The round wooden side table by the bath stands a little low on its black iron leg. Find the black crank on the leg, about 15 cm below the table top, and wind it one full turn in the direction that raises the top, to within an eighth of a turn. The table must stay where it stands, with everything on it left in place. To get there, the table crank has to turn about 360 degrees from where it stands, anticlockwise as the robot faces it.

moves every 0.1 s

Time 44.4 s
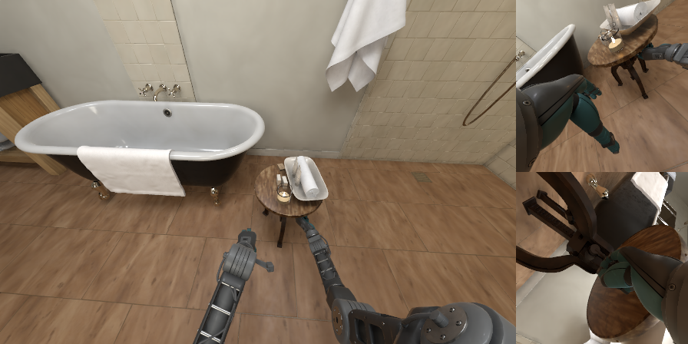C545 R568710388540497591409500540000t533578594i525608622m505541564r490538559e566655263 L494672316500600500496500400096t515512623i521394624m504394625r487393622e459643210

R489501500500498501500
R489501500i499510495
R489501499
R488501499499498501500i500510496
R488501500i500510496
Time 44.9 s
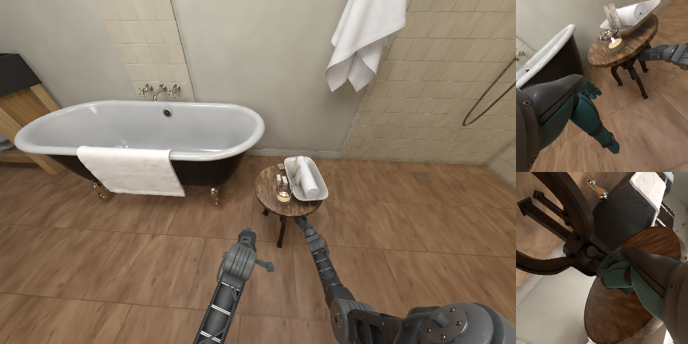C545 R565710388538497592408501538000t533578594i525610621m505541564r490538559e565655263 L494672316500600500496500400096t515512623i521394624m504394625r487393622e459643210

Ri501510496
hold
Ri502509495
Ri503510495
hold
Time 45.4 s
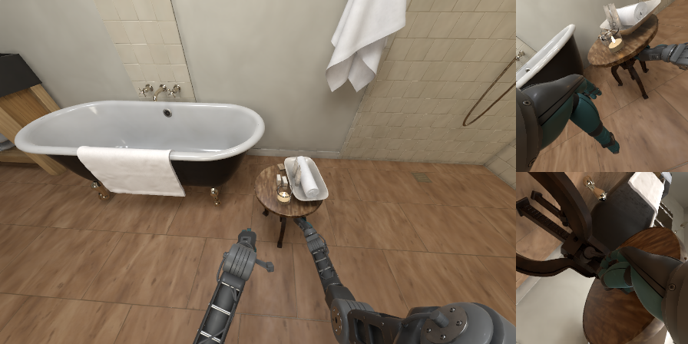C545 R564709389538497592407500538000t533578594i527612621m505541564r490538559e565655263 L494672316500600500496500400096t515512623i521394624m504394625r487393622e459643210

Ri503507496
hold
hold
Ri502506497
Ri502506497
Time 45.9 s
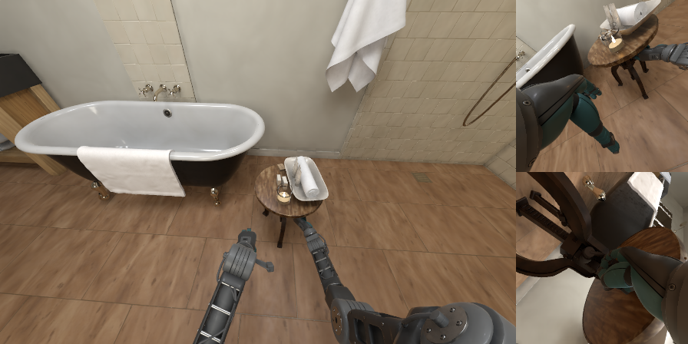C545 R564709389538497593407500538000t533578594i529613620m505541564r490538559e565655263 L494672316500600500496500400096t515512623i521394624m504394625r487393622e459643210

hold
Ri502505498
R494505497
R492506496499499500500
R491507495i502504498
R490508495498498499500
R489508494i502505498
